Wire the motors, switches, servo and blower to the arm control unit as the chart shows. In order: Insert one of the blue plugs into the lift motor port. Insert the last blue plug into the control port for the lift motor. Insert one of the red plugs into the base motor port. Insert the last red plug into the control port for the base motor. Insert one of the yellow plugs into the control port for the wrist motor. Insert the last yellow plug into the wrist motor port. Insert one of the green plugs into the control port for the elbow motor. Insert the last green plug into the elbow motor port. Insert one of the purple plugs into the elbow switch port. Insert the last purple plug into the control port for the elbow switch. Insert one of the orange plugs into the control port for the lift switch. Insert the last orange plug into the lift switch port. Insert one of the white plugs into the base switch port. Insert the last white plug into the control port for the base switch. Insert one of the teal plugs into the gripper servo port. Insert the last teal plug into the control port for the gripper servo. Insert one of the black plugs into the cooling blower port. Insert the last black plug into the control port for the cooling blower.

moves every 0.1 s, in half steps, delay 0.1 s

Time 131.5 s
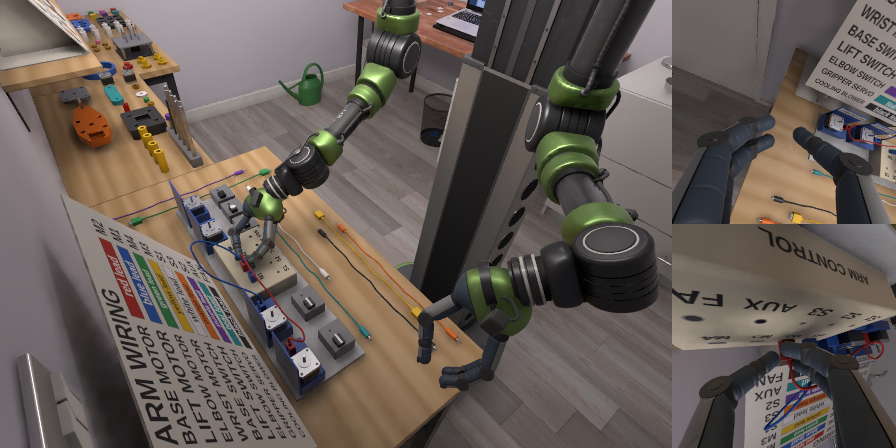C544 R456657388471554421592493461015t500483645i512513645m488517647e536586484 L538622311451581467424479562019t500518645i512482646m488483646e601585402

Ri500506501m500501500
R501498504i500501500
R502492508498500501500
R504484513
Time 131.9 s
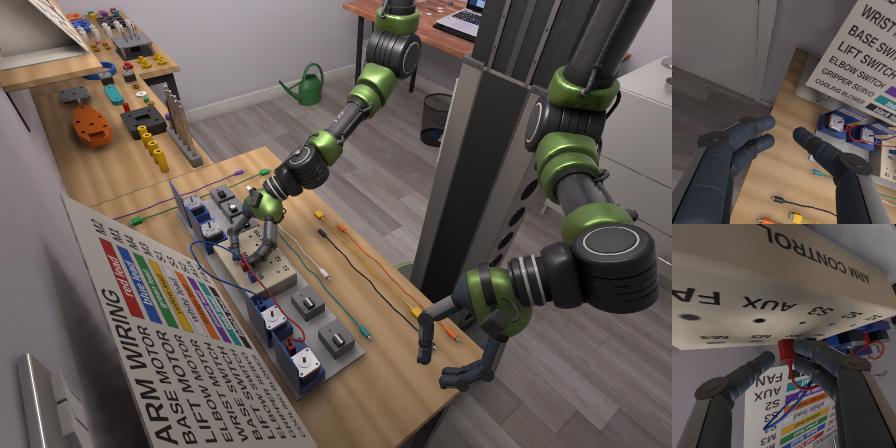C544 R456657388471554421592493461020t500481645i512518647m488518646e537586485 L538622311451581467424479562019t500518645i512482646m488483646e601585402

R506468521
R506452532498504499500
R500440540492510494500
R493436544484518488500
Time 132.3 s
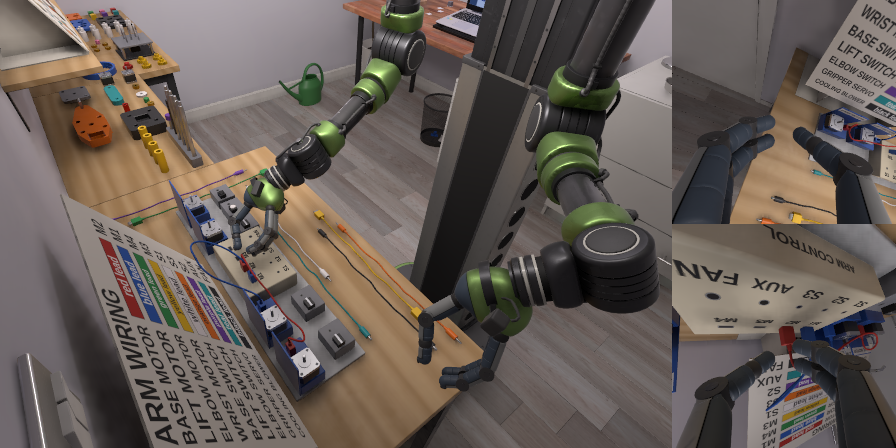C544 R457650393470553420591491459019t500481645i512518647m488518646e541585490 L538622311451581467424479562019t500518645i512482646m488483646e601585402

R477442542475528480500
R464452540467538475500
R453462539461546468500
R448470541458550467500
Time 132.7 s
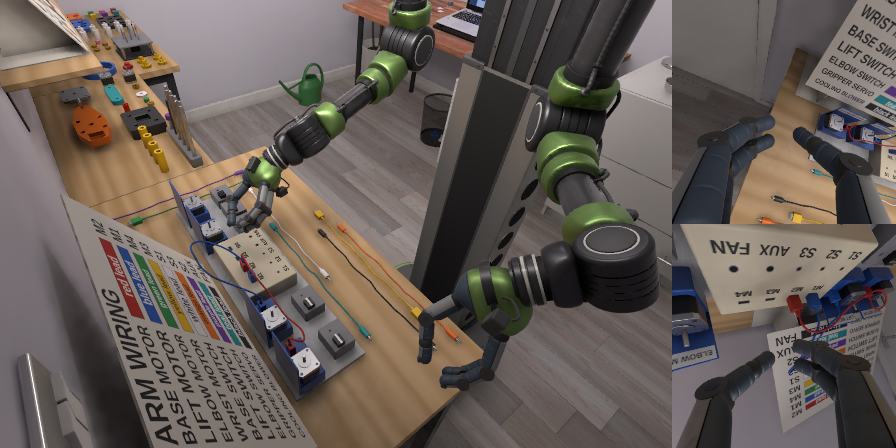C544 R450640401458541419575466443019t500481645i512518647m488518647e546584493 L538622311451581467424479562019t500518645i512482646m488483646e601585402

R446474542458550465500
R447476545458552467500
R450478549457552467500
R453480550457552467500
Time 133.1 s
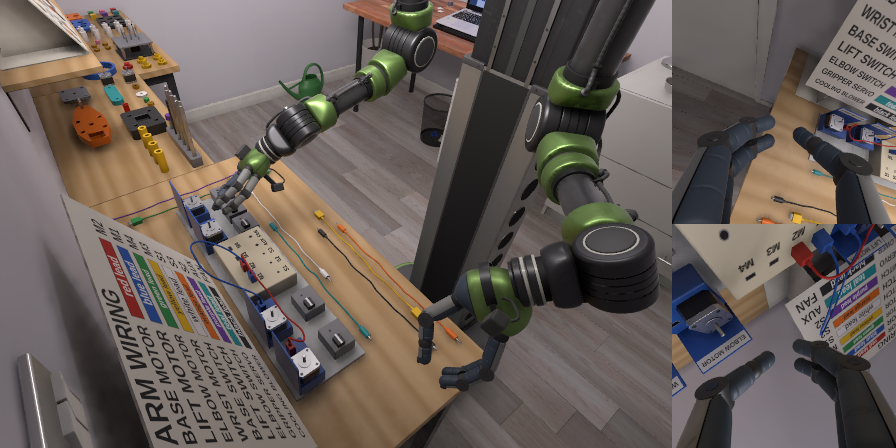C544 R441636408442532425549440437019t500481645i512518647m488518647e546584491 L538622311451581467424479562019t500518645i512482646m488483646e601585402

R454484554457552467500
R456486555457552467500
R461488556457550467500
R465490557455550468500
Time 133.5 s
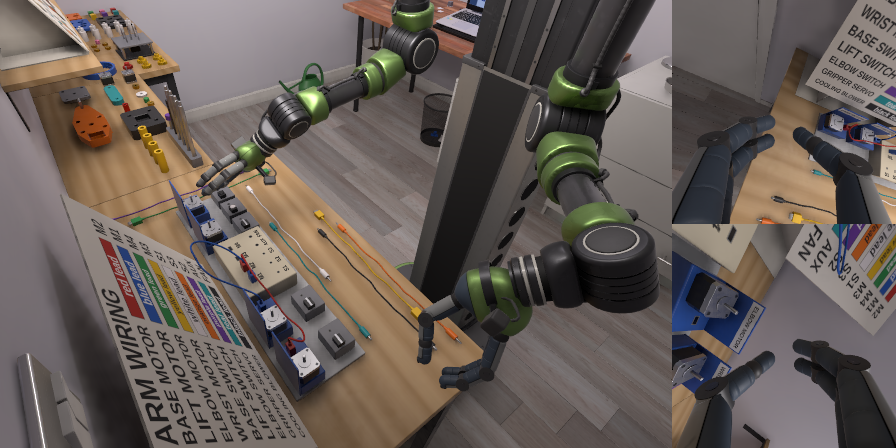C544 R432633419424526440512415449019t500481645i512518647m488518647e547584490 L538622311451581467424479562019t500518645i512482646m488483646e601585402

R467492556454550466500
R471494557456550465500
R475496556456550465500
R482500556456550465500
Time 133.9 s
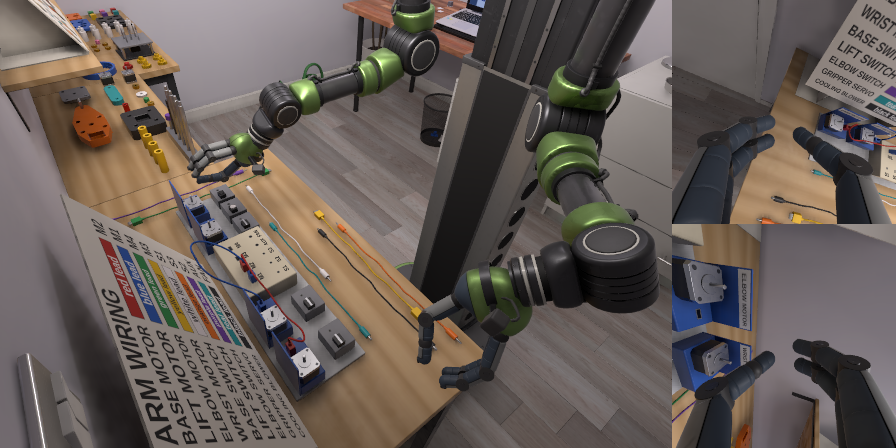C544 R427632428415527456484405472019t500481645i512518647m488518647e547585488 L538622311451581467424479562019t500518645i512482646m488483646e601585402

R485500555456550465500
R491500551456548465500
R494502548455548463500
R498502547453546464500
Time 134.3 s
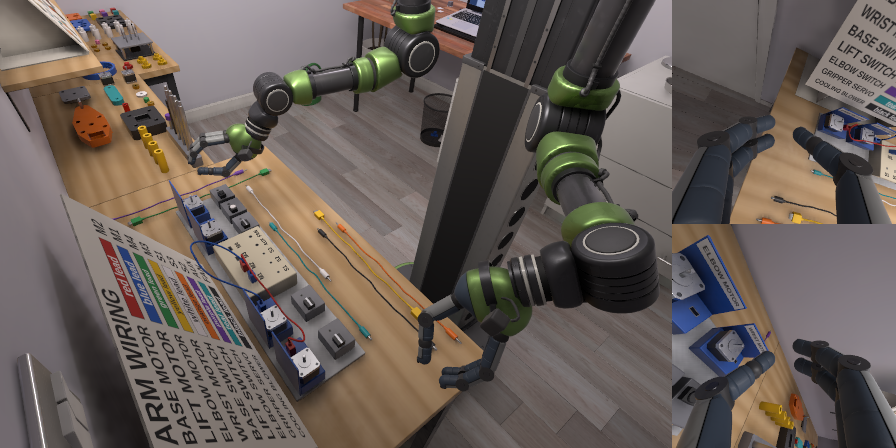C544 R424633439411538476458410513019t500481645i512518647m488518647e547585486 L538622311451581467424479562019t500518645i512482646m488483646e601585402

R503502543453546462500
R507502538453544462500
R510498533452544460500
R513496528452542460500
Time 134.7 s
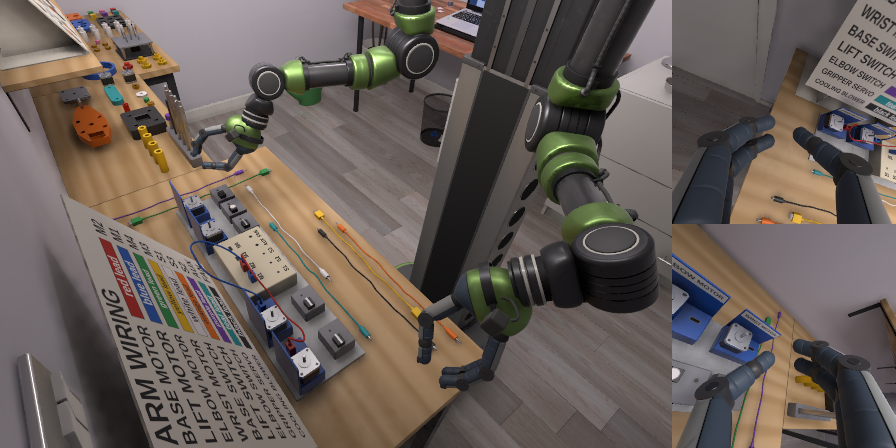C544 R425634445415551485448428546019t500481645i512518647m488518647e546585484 L538622311451581467424479562019t500518645i512482646m488483646e601585402

R518492524452540458500
R520488519452538458500
R523482514451536456500
R528478508451534456500
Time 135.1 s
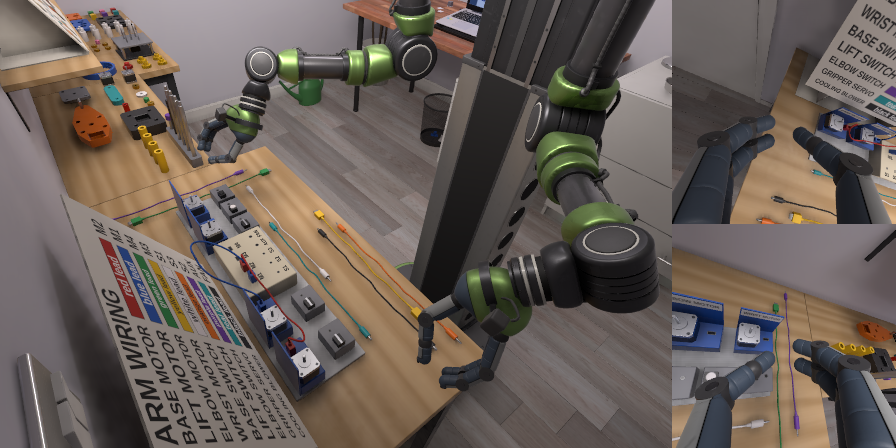C544 R430632449430570486450465579019t500481645i512518647m488518647e546585483 L538622311451581467424479562019t500518645i512482646m488483646e601585402

R531470505449530455500
R532464503449526455500
R532460501452522458500
R529460499458516465500
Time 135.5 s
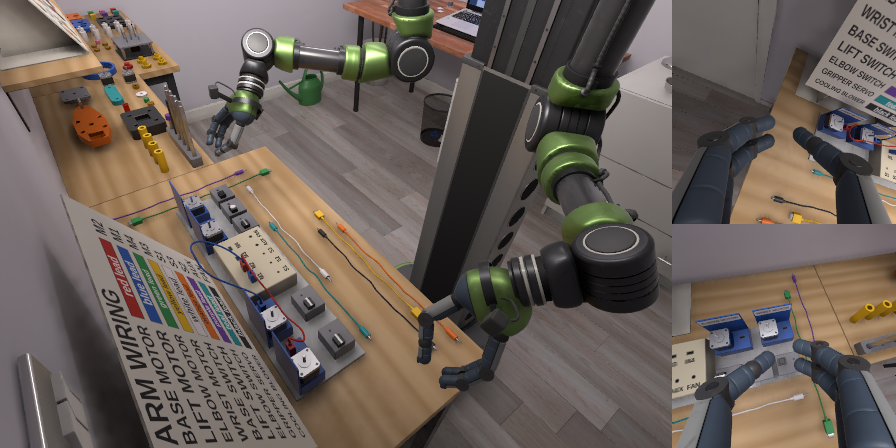C544 R436626448446580473459504591019t500481645i512518647m488518647e545585481 L538622311451581467424479562019t500518645i512482646m488483646e601585402

R525466499469512474500
R519476500478506482500
R511486501
R504494501494502495500
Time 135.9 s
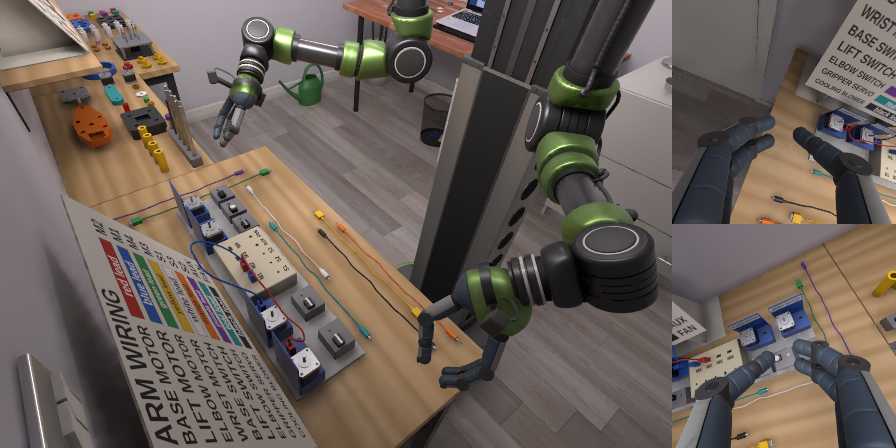C544 R439622448454581464464520591019t500481645i512518647m488518647e544585480 L538622311451581467424479562019t500518645i512482646m488483646e601585402

hold
R501498502500500500500
hold
hold
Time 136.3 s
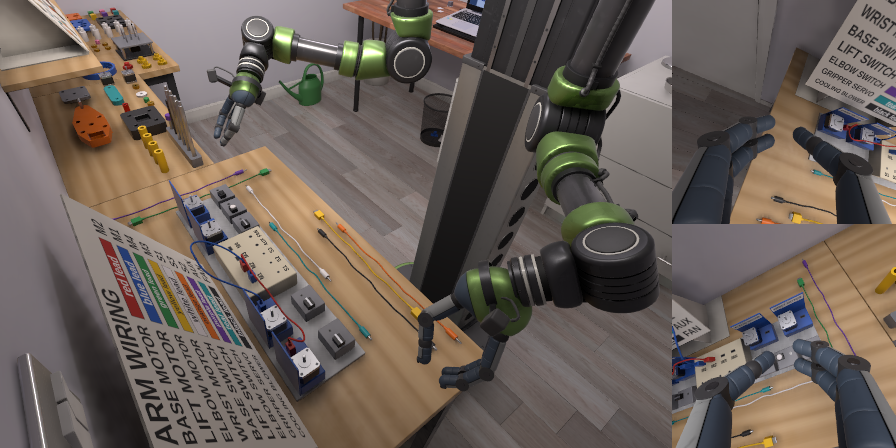C544 R438622448454581464465520591019t500481645i512518647m488518647e544585480 L538622311451581467424479562019t500518645i512482646m488483646e601585402

B500499500
B500492500
B500479501
B501465501
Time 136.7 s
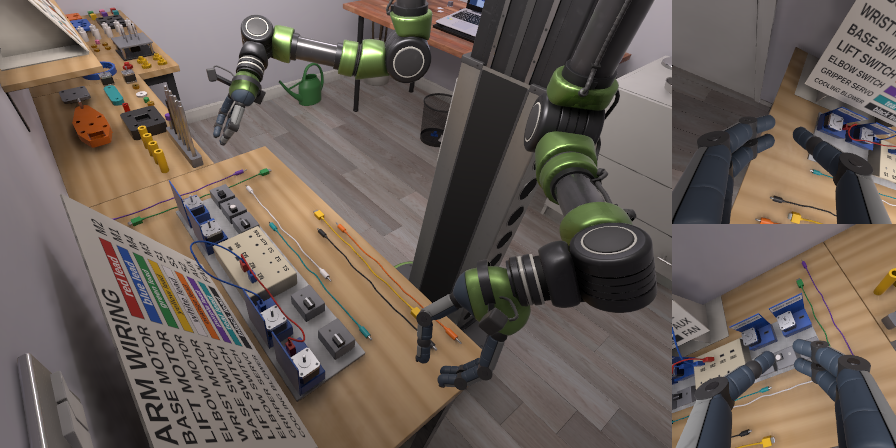C544 R437621450454581464464520591019t500481645i512518647m488518647e542585483 L536622313451581467424479562019t500518645i512482646m488483646e599585405

B501453501
B501446501
R496502507 B501443502
B501447502
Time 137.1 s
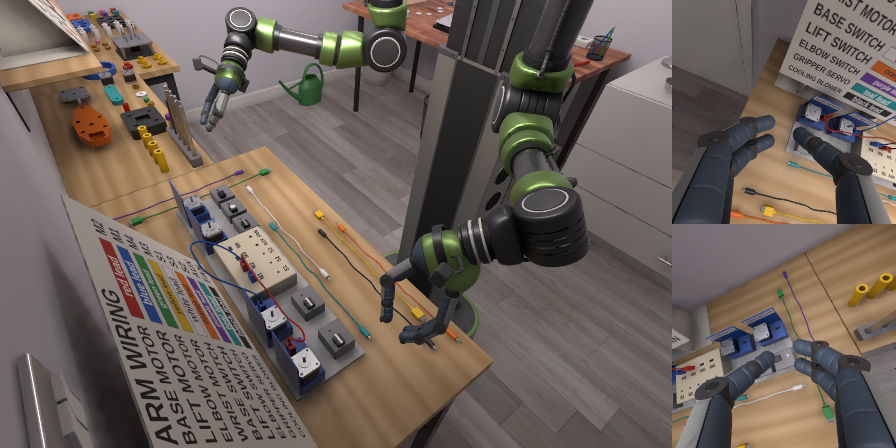C544 R420622471454581464464521591019t500481645i512518647m488518647e528585501 L520621335451581466424480561019t500518645i512482646m488483646e586585423

B501455501
B501467500
B501481500
hold
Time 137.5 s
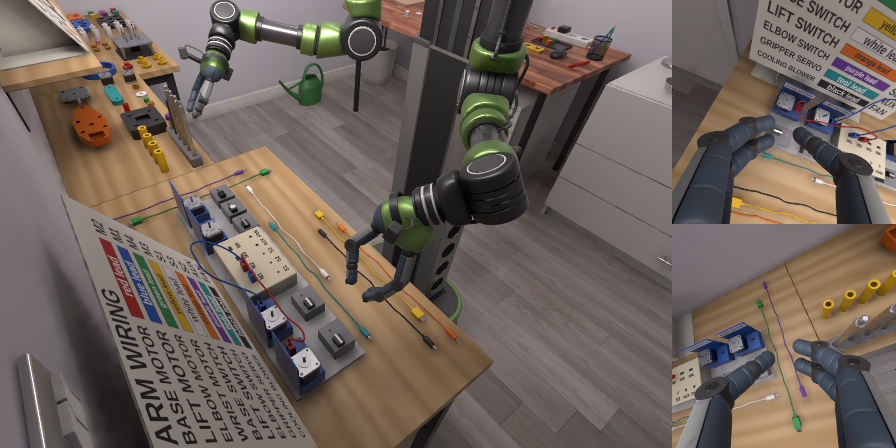C544 R413622480454581463464521591019t500481645i512518647m488518647e519585513 L513621344451581466424480561019t500518645i512482646m488483646e577585434

hold
hold
hold
hold
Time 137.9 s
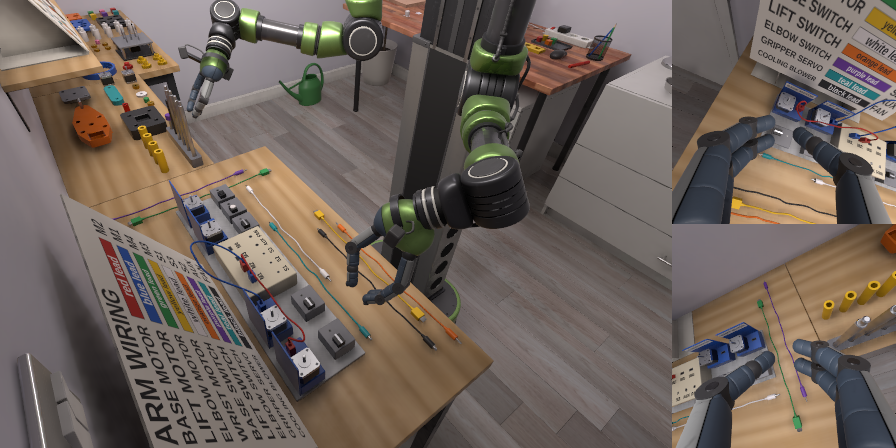C544 R414622479454581464464520591019t500481645i512518647m488518647e519585512 L514622343451581467424479561019t500518645i512482646m488483646e577585434

hold
hold
hold
hold
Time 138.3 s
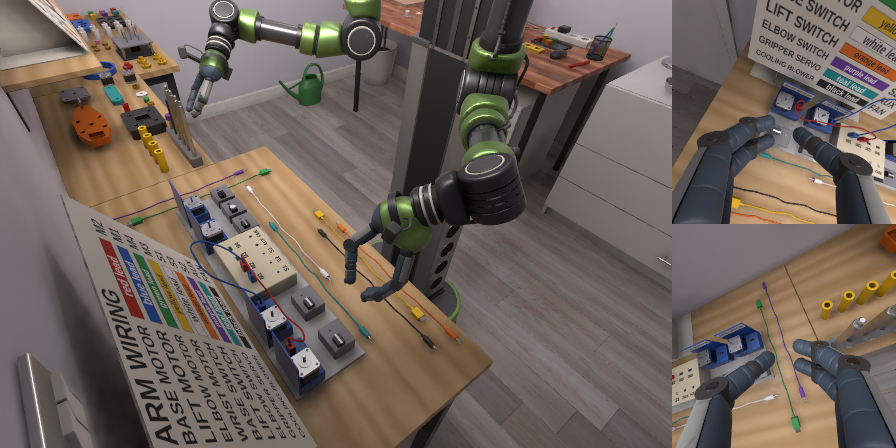C544 R414622480454581464464520591019t500481645i512518647m488518647e519585512 L514622344451581466424479561019t500518645i512482646m488483646e577585435

R509502495505496503500t500496500i500503500m500503500
R515508489512490505500
R526516482522482510500t500497500
R534522475529474514500
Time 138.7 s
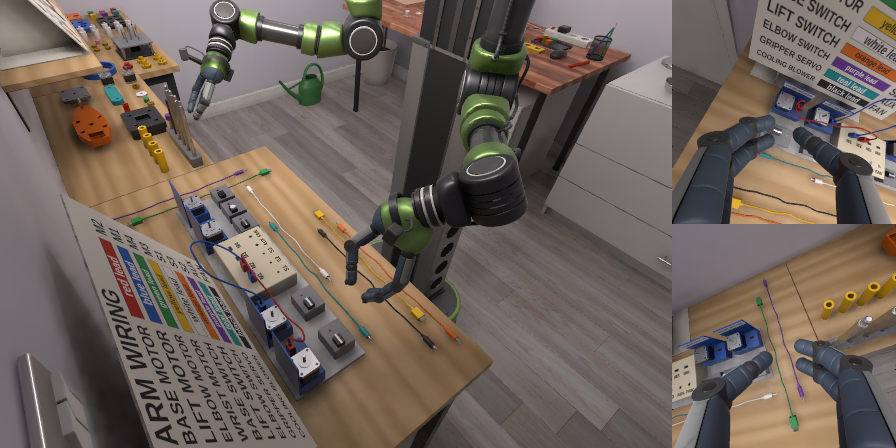C544 R416623478454582467459513590025t500478645i512520647m488521647e520585513 L514622343451581466424479561019t500518645i512482646m488483646e577585435

R545528469537464520500
R553526467543456524500
R555524468546452528500
R554518473547450530500
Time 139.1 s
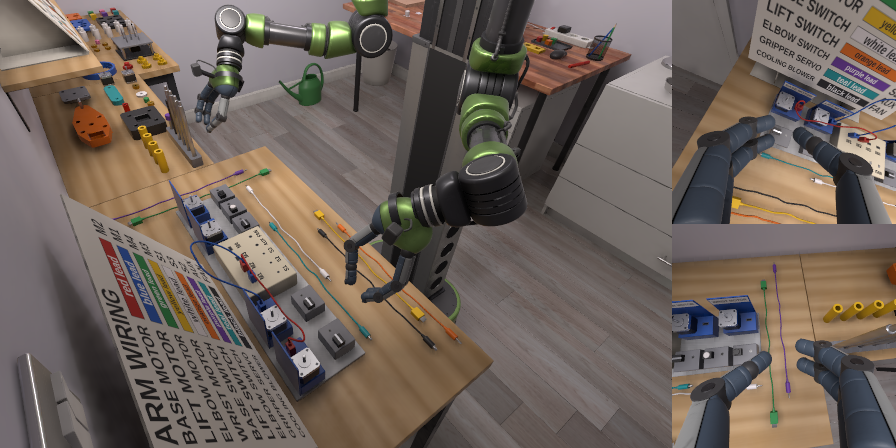C544 R424628472449583476438484577026t500478645i512521647m488521647e525584516 L514622343451581466424479561019t500518645i512482646m488483646e577585435

R551512476545450530500
R546506480542448529500
R539500478537446531500
R529496472532442530500
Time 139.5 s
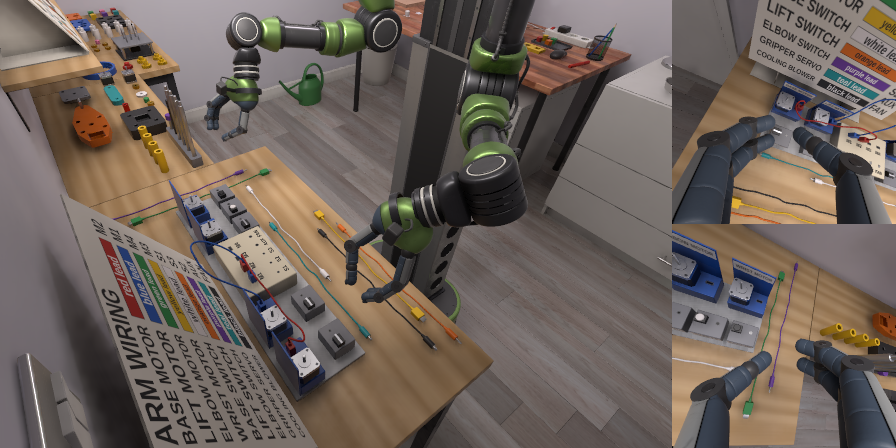C544 R432630467440577480423451541026t500478645i512521647m488521647e530583522 L514622343451581466424479561019t500518645i512482646m488483646e577585435

R523496466524440530500
R519494459519436528500
R519496454516434526500
R520496450514432525500
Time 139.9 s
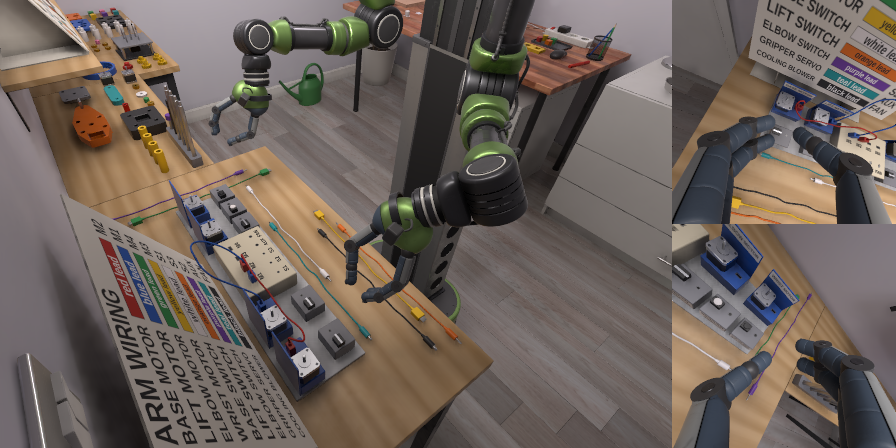C544 R435629460438571467423436508026t500478645i512521647m488521647e529583526 L514622343451581466424479561019t500518645i512482646m488483646e577585435

R525498451513430523500
R529498451513430521500
R535500456512430519500
R540502459512430519500
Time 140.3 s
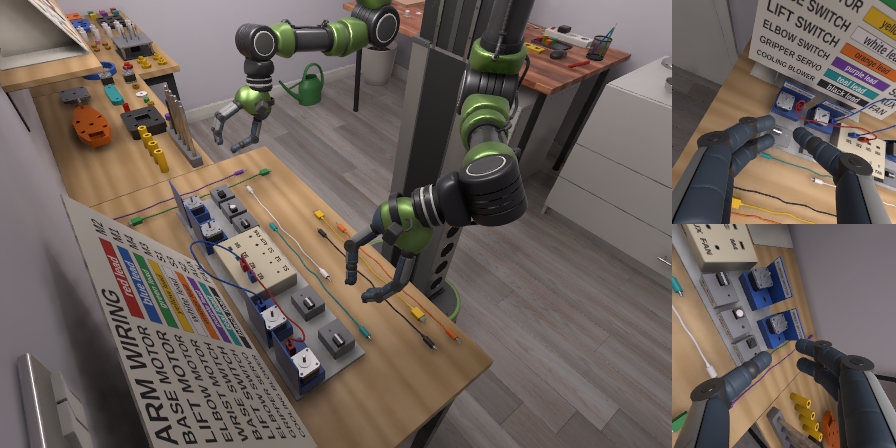C544 R441629450449566445440427467026t500478645i512521647m488521647e527583527 L514622343451581466424479561019t500518645i512482646m488483646e577585435

R543504462514430519500
R548506464514430519500
R549508470515430516500
R551510476515428516500
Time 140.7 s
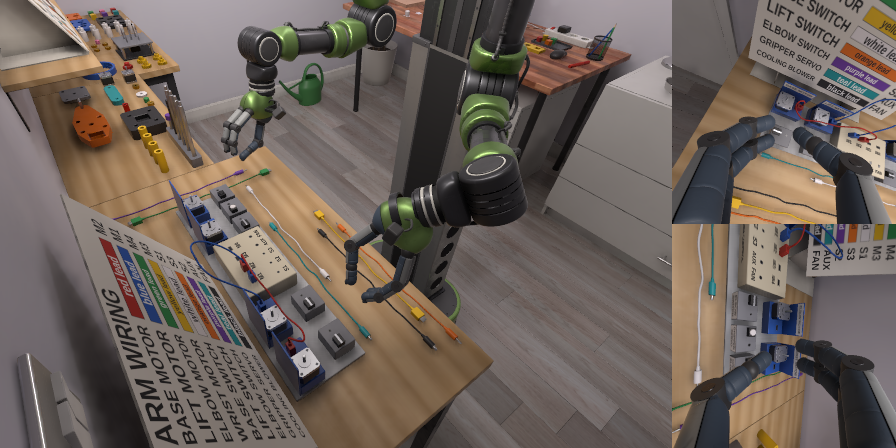C544 R448630443466567434465426443026t500478645i512521647m488521647e525583528 L514622343451581466424479561019t500518645i512482646m488483646e577585435

R552512480515428514500
R556514485515428514500
R556514491517430514500
R555514496517430514500
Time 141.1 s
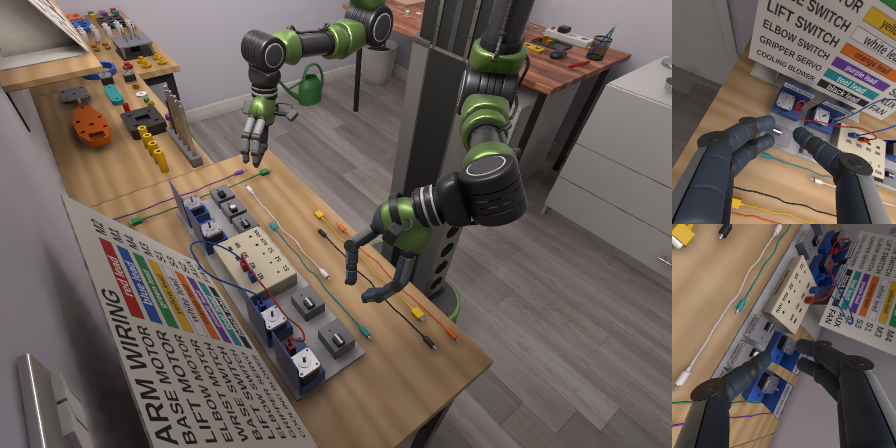C544 R460633440493573432506432427026t500478645i512521647m488521647e523583529 L514622343451581466424479561019t500518645i512482646m488483646e577585435

R555514502518430511500
R554516506518428511500
R551518509520428511500
R548522513520430511500
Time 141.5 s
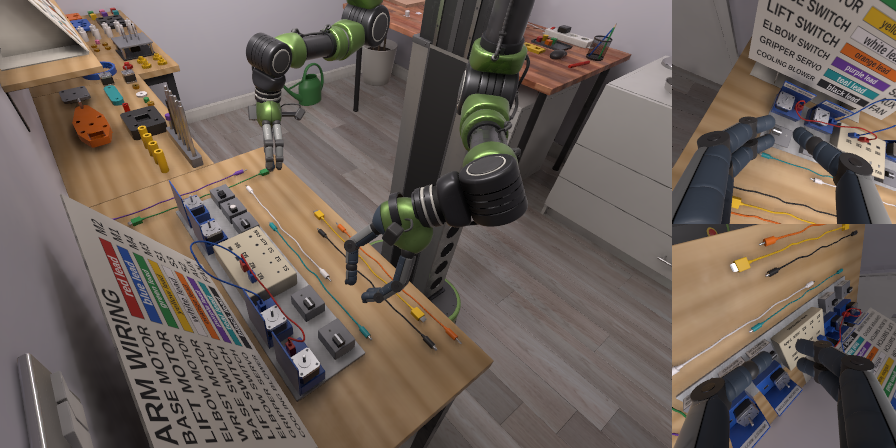C544 R470636441516580443542442430026t500478645i512521647m488521647e521584529 L514622343451581466424479561019t500518645i512482646m488483646e577585435

R545530509523430508500
R542538506525432507500
R538544495527432506500
R536550489530432508500
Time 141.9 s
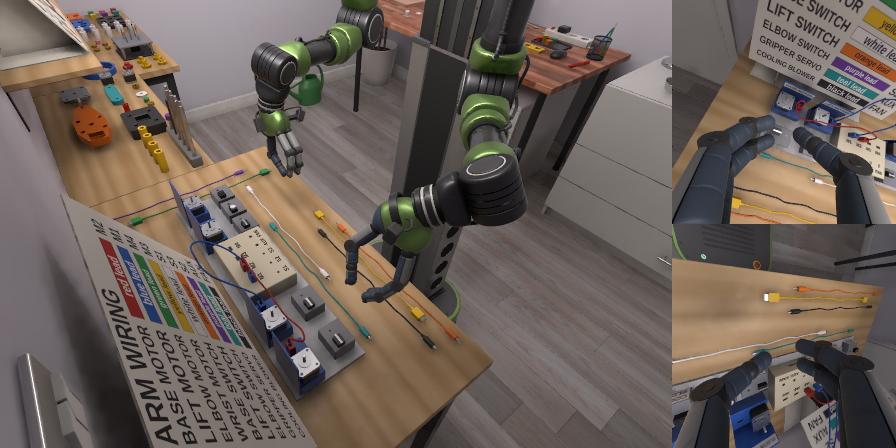C544 R476642442531588463568453444026t500478645i512521647m488521647e517585526 L514622343451581466424479561019t500518645i512482646m488483646e577585435

R535550483531434507500
R535548483533434507500
R533542484533434507500
R533536484534434508500
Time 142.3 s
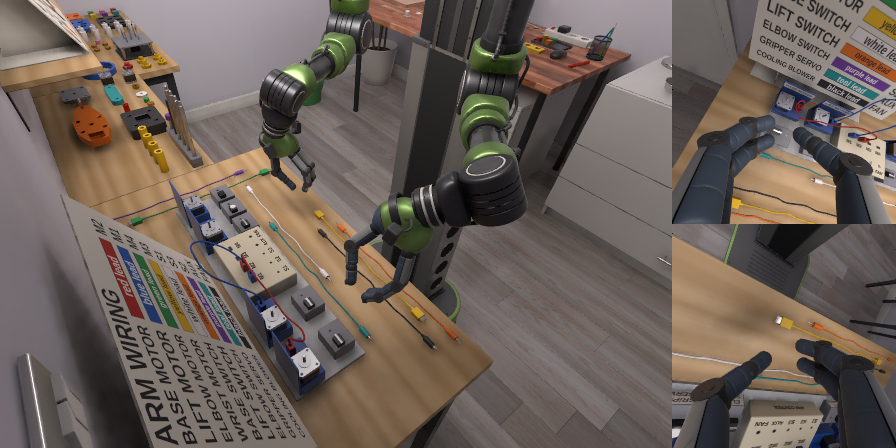C544 R483652439536593501590466473026t500478645i512521647m488521647e510586516 L514622343451581466424479561019t500518645i512482646m488483646e577585435

R531528484534434508500
R531522484534436508500
R530516482534436508500
R530510482534436508500
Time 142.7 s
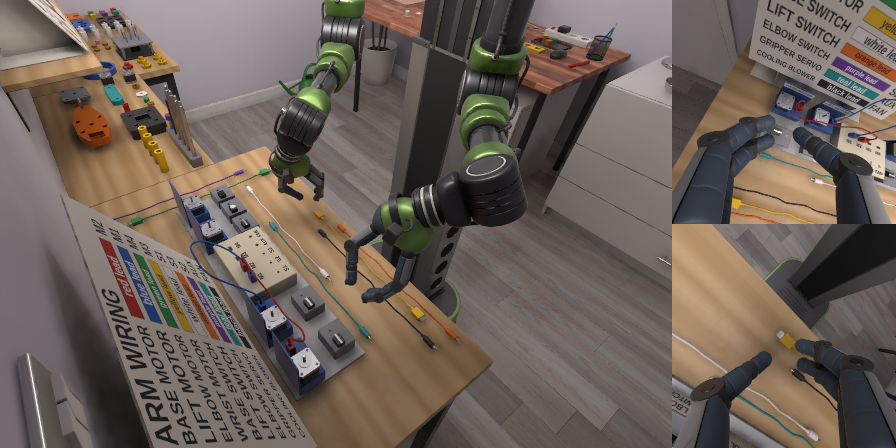C544 R488656437524591533596473504026t500478645i512521647m488521647e507585504 L514622343451581466424479561019t500518645i512482646m488483646e577585435

R530502480534436508500
R530498480536438510500
R529496479535442510500
R527500479532448509500
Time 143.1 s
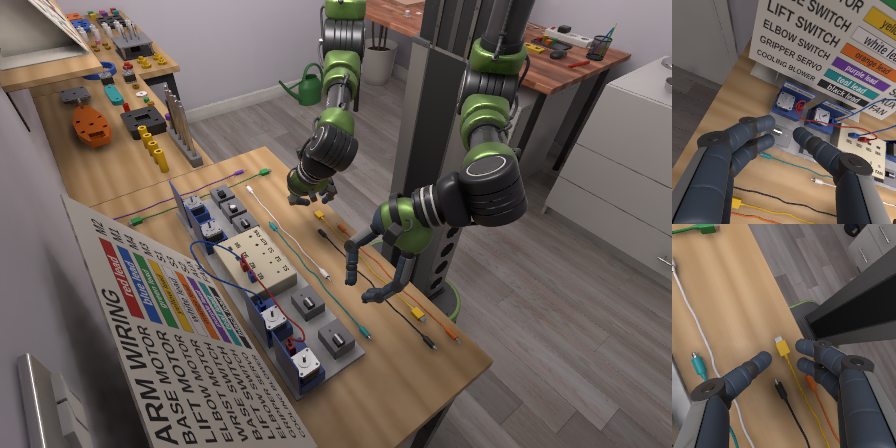C544 R492656434504583556591474531026t500478645i512521647m488521647e508583492 L514622343451581466424479561019t500518645i512482646m488483646e577585435

R522506483525458507500
R517514486518468505500
R511518495509480503500
R506520498
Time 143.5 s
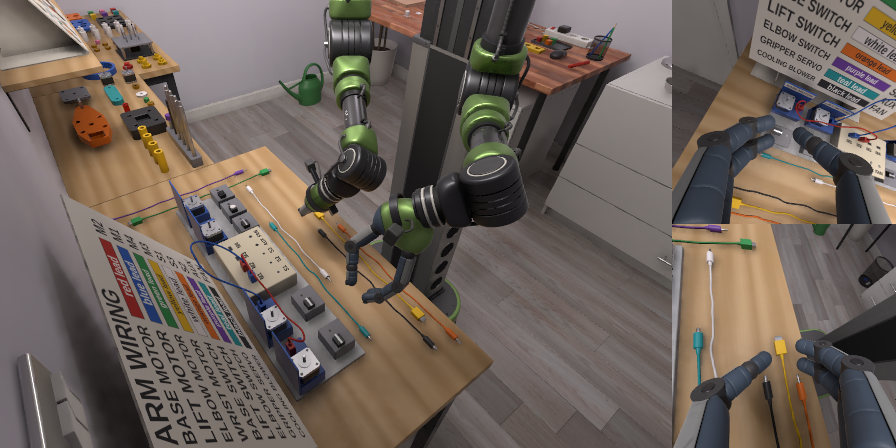C544 R495658431487574566583472548026t500478645i512521647m488521647e511581483 L514622343451581466424479561019t500518645i512482646m488483646e577585435

hold
R501506502
hold
R501500502500500500500
hold
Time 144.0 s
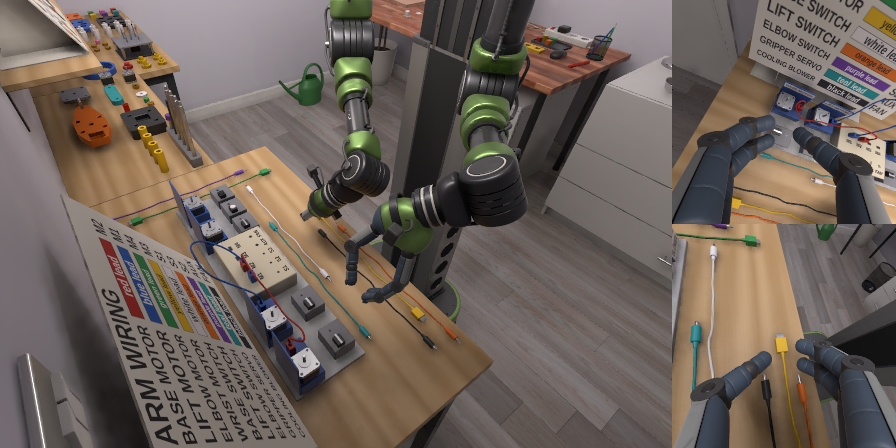C544 R495660431487574565583472548026t500478645i512521647m488521647e511581483 L514622343451581466424479561019t500518645i512482646m488483646e577585435

hold
R499508509
R496518514500502500500
R494534523
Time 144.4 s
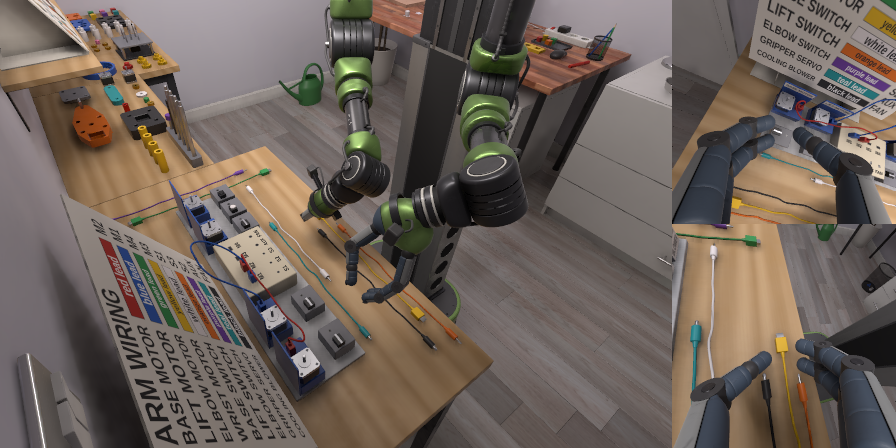C544 R495661431487574566583472548026t500478645i512521647m488521647e511581483 L514622343451581466424479561019t500518645i512482646m488483646e577585435

R493542525
R494544523498502501500
R496538516
R499528511
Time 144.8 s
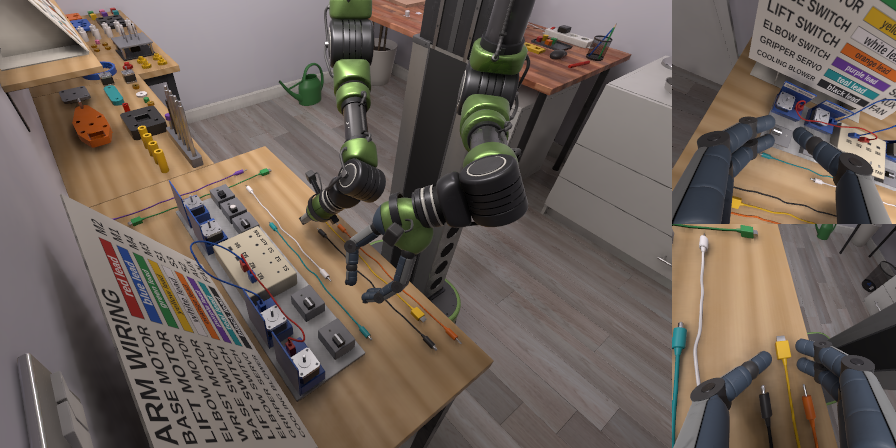C544 R494669435487574566584472547026t500478645i512521647m488521647e511581482 L514622343451581466424479561019t500518645i512482646m488483646e577585435

R500518506
R501510504
hold
Rt500502501i500496500m500496500
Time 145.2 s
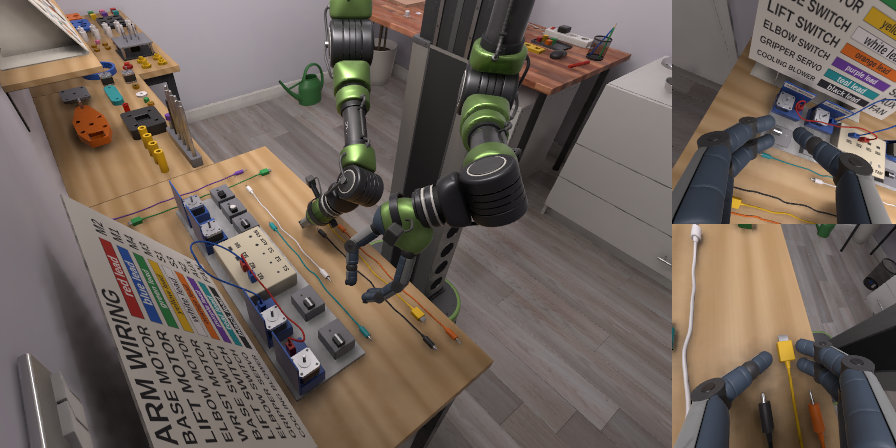C544 R494671436487574566584473547025t500479645i512521647m488521647e511580481 L514622343451581466424479561019t500518645i512482646m488483646e577585435

Rt500503501i500495500m500495500
Ri500495500m500495500
Rt500504501i500495500m500495500
Rt500504501i500495500m500495500
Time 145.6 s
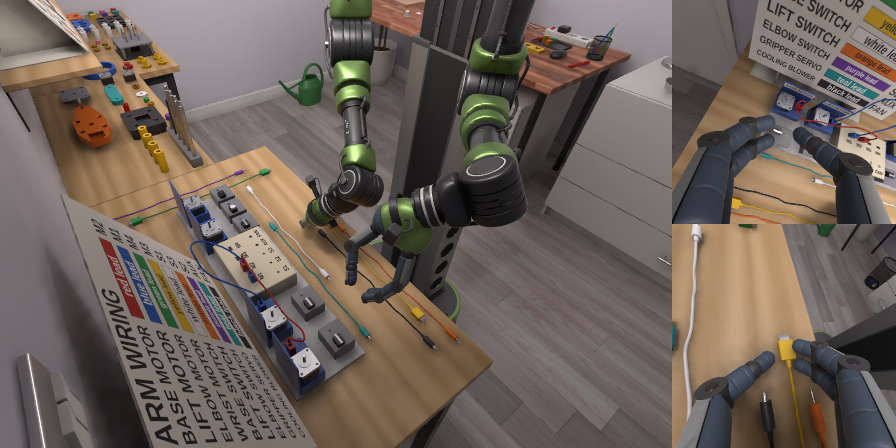C544 R494671435487574565584473547017t500482645i512516647m488517647e511580481 L514622343451581466424479561019t500518645i512482646m488483646e577585435

Rt500504500i500495500m500495500
Rt500505500i500495500m500495500
Rt500505500i500495500m500498500
Rt500499500i500495500m500501500
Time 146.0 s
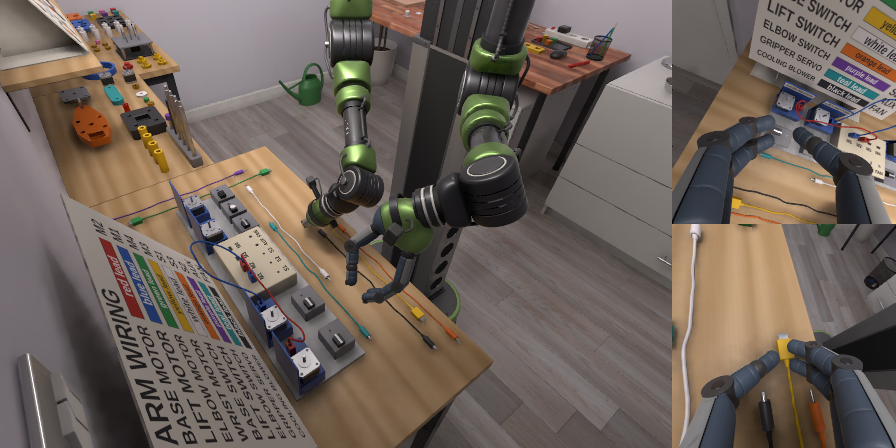C544 R494671435487575565584473547006t500488646i512510647m488512647e511580481 L514622343451581466424479561019t500518645i512482646m488483646e577585435

Ri500495500
Ri500495500
Ri500495500
Ri500494500
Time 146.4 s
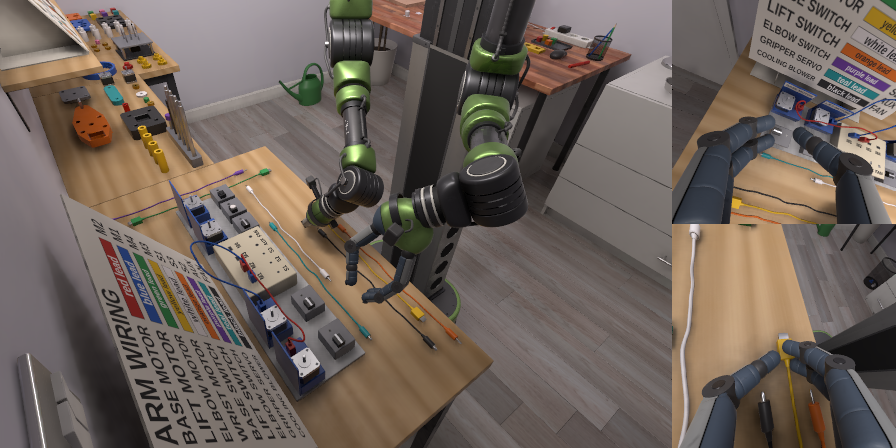C544 R494671435488574566584473547005t500487645i512506647m488513647e511580481 L514622343451581466424479561019t500518645i512482646m488483646e577585435

Rt500503499i500496498m500497499
Rt500513494i500489494m500489496
Rt500523488i500481489m500481492
Rt500524486i500481489m500479490
Ri500485492
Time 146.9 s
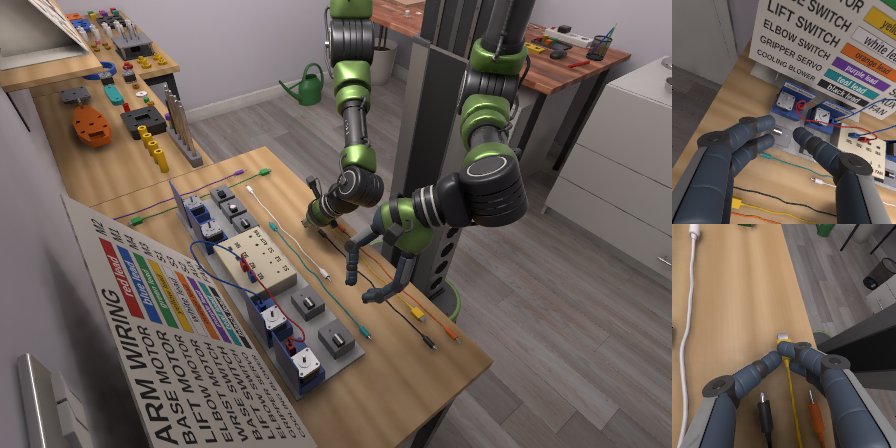C544 R494671435488574566584473547000t500491643i512498643m488513647e511580481 L514622343451581466424479561019t500518645i512482646m488483646e577585435

Rt500520489
Ri500489494
R499500504
R499494504
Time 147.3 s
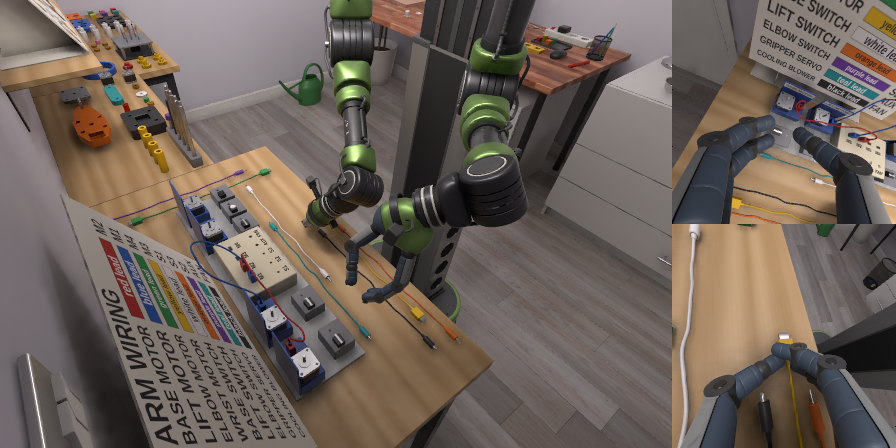C544 R494671435488574566584472547000t500493642i512496642m488513647e511580481 L514622343451581466424479561019t500518645i512482646m488483646e577585435

R499484504
R501470504t500517491i500491495m500480490
R501458502t500512495i500495497m500484493
R501460504
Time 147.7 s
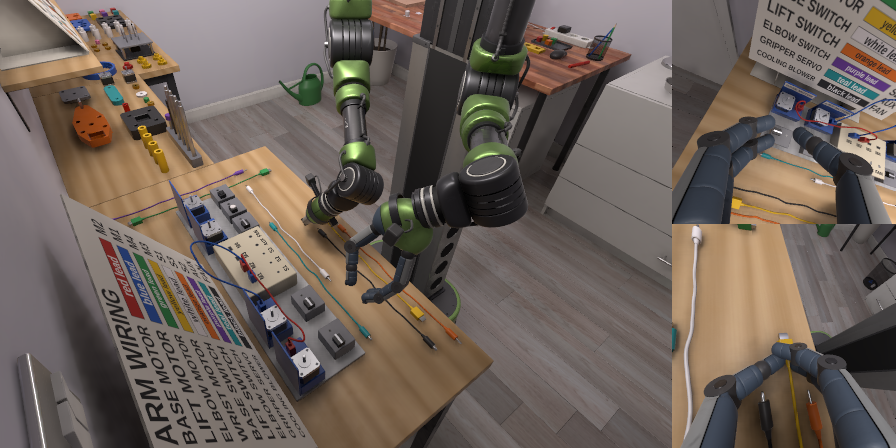C544 R494667436488575565584473547000t500493642i512496642m488513647e511581484 L514622343451581466424479561019t500518645i512482646m488483646e577585435

R501468504
R501480504i500494497
Ri500493497
hold
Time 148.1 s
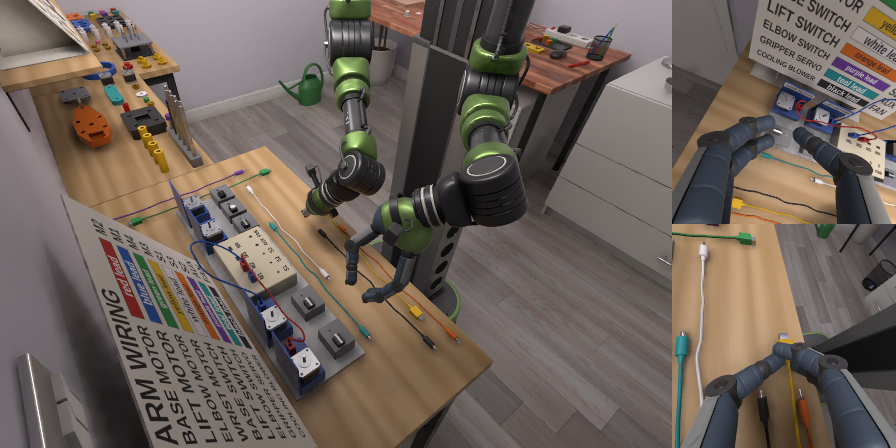C544 R494663436488575565584473547000t500493642i512497643m488513647e510582487 L514622343451581466424479561019t500518645i512482646m488483646e577585435

hold
R499500498494502502500
R496502495486504502500
R495502489474508504500
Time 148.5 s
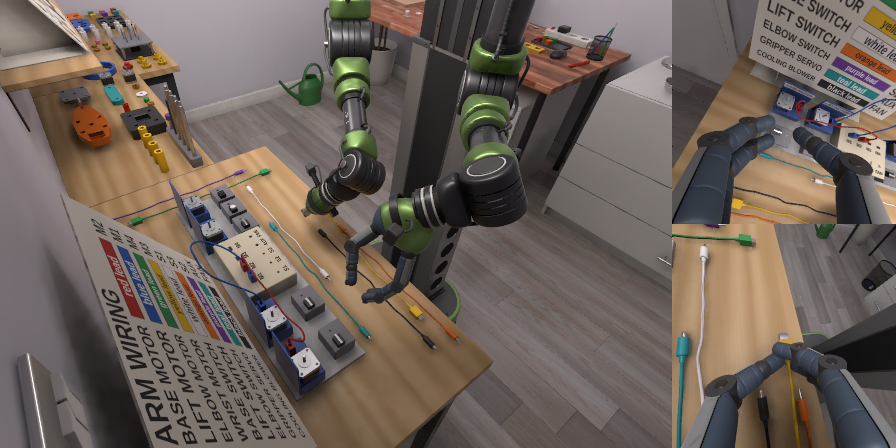C544 R494663435488576563585475547000t500493643i512497643m488513647e510582488 L514622343451581466424479561019t500518645i512482646m488483646e577585435

R492500481464512505500
R490494476452516506500
R489486470442518507500
R486474469437520505500
